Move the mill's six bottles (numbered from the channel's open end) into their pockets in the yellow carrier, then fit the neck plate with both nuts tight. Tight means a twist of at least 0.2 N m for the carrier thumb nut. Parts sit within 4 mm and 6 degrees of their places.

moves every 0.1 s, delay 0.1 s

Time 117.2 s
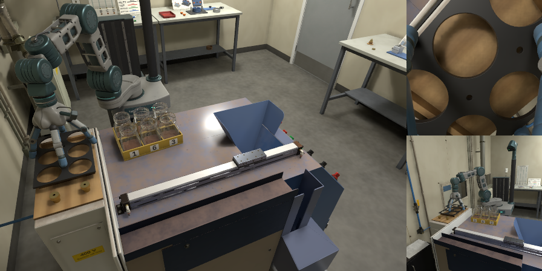C538 R383645418505599489409500459161t500406657i598500656m500594658r398500654e391563494

R499495502
R500498501498500499500
hold
hold
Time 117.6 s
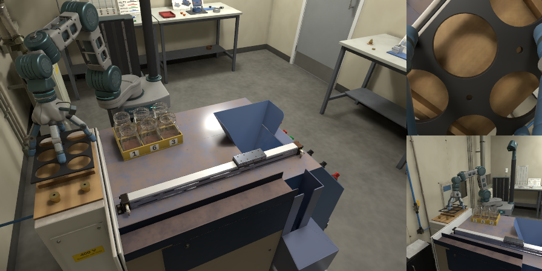C538 R383643418507598483409500459161t500406657i598500656m500594658r398500654e391562498

hold
hold
R500495500499500499500
R501490501498499499500
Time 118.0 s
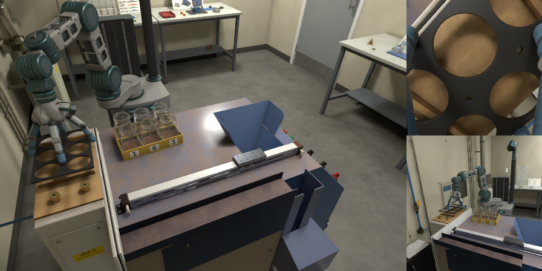C538 R383643418508598482409500460161t500406657i598500656m500594658r398500654e391562498

R505485505498496499500
R511483510498492499500
R518484515499486499500
R523487519500483499500
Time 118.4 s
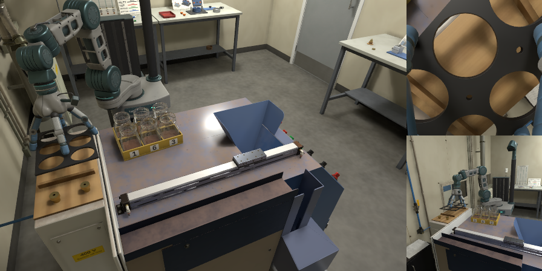C538 R386637421510597480412500452161t500406657i598500656m500594658r398500654e391561502

R525489520500481500500
R525490520500480500500e499499514
R523492519500480500500
R521493517500481499500
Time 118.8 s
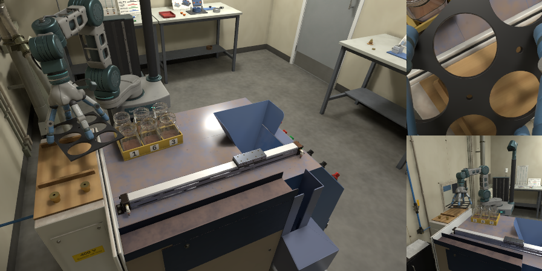C538 R397633429515597484429499429161t500406657i598500656m500594658r398500654e392561509

R520495516501481499500
R518497515501480500500
R516499514501480500500
R516500513501480499500
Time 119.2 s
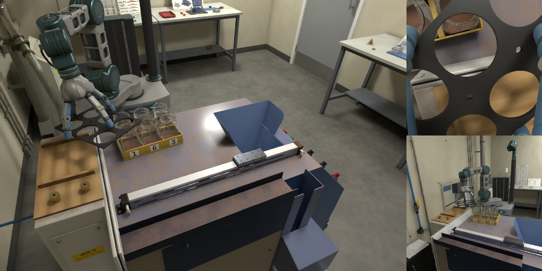C538 R405631436519598489453499412161t500406657i598500656m500594658r398500654e392561512

R516501512500481499500
R515501512500481500500
R515500512500480500500
R515500512501480500500
